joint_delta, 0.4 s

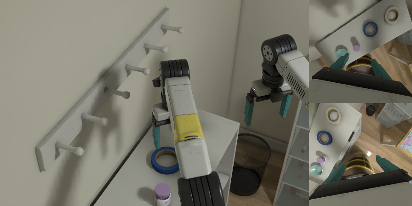R joints -10 7 0 73 -9 102 9, 495 -155 303, 0 0 -100, 0 -100 0, 110. L joints -12 6 -1 75 -9 99 10, 500 154 293, 1 0 -100, 2 -100 0, 83. Camera -504 525 1427, 70 -22 -68, -30 -95 0

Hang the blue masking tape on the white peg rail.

R500499500502500499500500 L491509496602472346611463
